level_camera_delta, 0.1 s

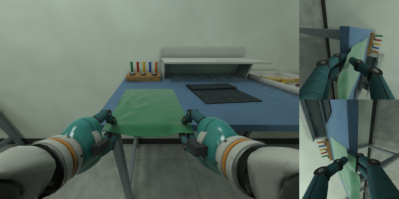R 102 202 212, -9 47 88, 0 88 -47, 3, tips 0 -12 146, 12 7 147, -12 9 147. L -105 202 213, 8 47 88, 0 -88 47, 1, tips 0 9 146, 12 -9 147, -12 -9 147. Base. Head 0 29. Camera 1062, 0 48 88, 100 0 0

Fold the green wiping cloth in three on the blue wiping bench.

R501501499500500500497t500506500i500494500m500494500 L500500500500500500499t500495500i500505500m500506500 B500500500
